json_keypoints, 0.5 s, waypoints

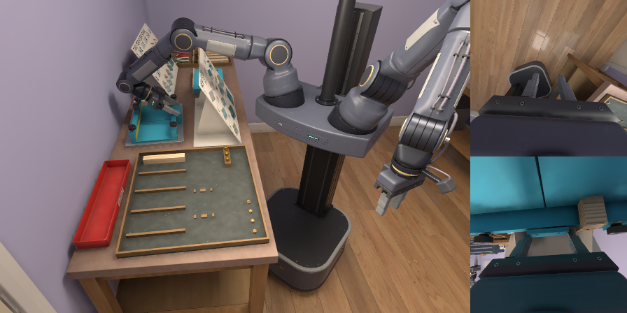R 305 -521 73, -60 53 -60, -66 -75 0, 71. L 378 370 141, 0 0 -100, 91 -42 0, 39. Base. Camera 1025 400 713, -61 -50 -62, -64 77 0
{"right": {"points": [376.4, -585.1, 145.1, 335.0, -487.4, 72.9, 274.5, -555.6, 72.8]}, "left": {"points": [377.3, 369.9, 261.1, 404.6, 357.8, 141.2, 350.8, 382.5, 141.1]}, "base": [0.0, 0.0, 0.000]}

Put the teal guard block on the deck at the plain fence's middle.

{"right": {"points": [376.1, -585.9, 143.3, 339.4, -483.0, 71.1, 269.6, -561.7, 71.0]}, "left": {"points": [377.3, 370.3, 261.1, 404.6, 358.1, 141.1, 350.7, 382.7, 141.0]}}
